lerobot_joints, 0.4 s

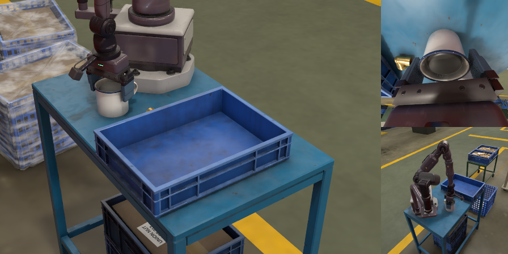R joints 12 36 -3 141 18 8 -11, 219 -56 64, -7 3 -100, -37 -93 0, 94. Camera 1451 374 791, -82 -15 -55, -18 98 0
{"j1.pos": 12.0, "j2.pos": 35.6, "j3.pos": -3.1, "j4.pos": 141.4, "j5.pos": 18.2, "j6.pos": 7.9, "j7.pos": -10.8, "grip.pos": 100}

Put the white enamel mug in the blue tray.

{"j1.pos": 12.0, "j2.pos": 35.6, "j3.pos": -3.1, "j4.pos": 141.4, "j5.pos": 18.1, "j6.pos": 7.9, "j7.pos": -10.8, "grip.pos": 80}
